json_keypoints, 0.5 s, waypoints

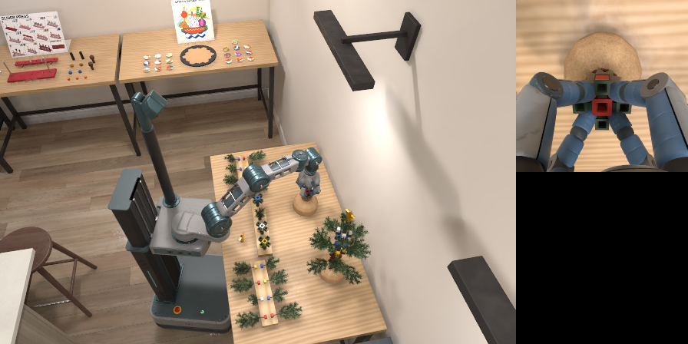R 641 238 140, 1 0 -100, -87 50 -1, 24, tips 0 -21 157, 21 0 157, 0 21 157, -21 0 157. Base. Camera 499 -900 1665, -6 63 -77, 100 9 -1
{"arm": {"points": [640.0, 238.1, 259.7, 660.0, 227.3, 139.9, 622.0, 249.0, 139.6], "thumb": [0.0, -21.4, 156.7], "index": [21.5, 0.0, 157.0], "middle": [0.0, 21.5, 157.0], "ring": [-21.4, 0.0, 156.9]}, "base": [0.0, 0.0, 0.000]}

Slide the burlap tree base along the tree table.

{"arm": {"points": [639.7, 238.5, 266.0, 652.9, 231.2, 146.1, 627.7, 245.5, 146.0], "thumb": [0.0, -6.5, 149.4], "index": [-2.9, 0.0, 143.2], "middle": [0.0, -2.9, 143.2], "ring": [2.2, 0.0, 143.0]}, "base": [0.1, 0.0, 0.000]}
